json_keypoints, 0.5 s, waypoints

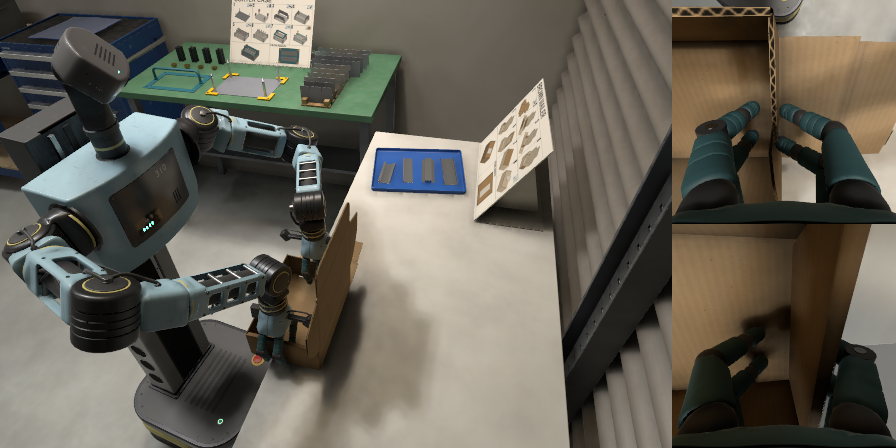R 439 -90 821, 1 -12 -99, 12 -98 12, 39, tips 19 -27 131, 19 28 131, -19 28 131, -19 -27 131. L 433 145 832, 3 2 -100, -9 100 1, 20, tips 18 3 129, 19 -34 134, -19 -38 134, -19 -2 121. Base. Camera 816 -522 1687, -33 66 -67, 92 40 -6
{"right": {"points": [437.1, -75.7, 939.8, 435.3, -61.4, 817.0, 442.5, -119.5, 824.3], "thumb": [18.7, -27.0, 130.7], "index": [18.6, 28.2, 131.0], "middle": [-18.6, 27.8, 131.2], "ring": [-18.6, -26.6, 130.8]}, "left": {"points": [429.1, 143.2, 951.8, 430.6, 165.3, 832.2, 434.5, 125.1, 831.6], "thumb": [18.2, 3.0, 128.5], "index": [18.6, -33.6, 134.4], "middle": [-18.6, -37.9, 134.3], "ring": [-18.6, -1.5, 120.9]}, "base": [0.0, 0.0, 0.000]}

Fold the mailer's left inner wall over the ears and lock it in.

{"right": {"points": [437.0, -75.6, 933.8, 435.3, -61.1, 810.6, 443.0, -123.0, 819.3], "thumb": [18.7, -30.1, 132.7], "index": [18.6, 28.5, 131.1], "middle": [-18.6, 27.9, 131.2], "ring": [-18.6, -31.8, 132.4]}, "left": {"points": [430.0, 141.9, 951.2, 430.2, 177.5, 831.9, 436.5, 111.0, 830.7], "thumb": [18.2, 30.6, 132.1], "index": [18.6, -32.6, 134.4], "middle": [-18.6, -34.4, 134.1], "ring": [-18.6, 29.4, 130.8]}, "base": [0.0, -0.1, 0.000]}
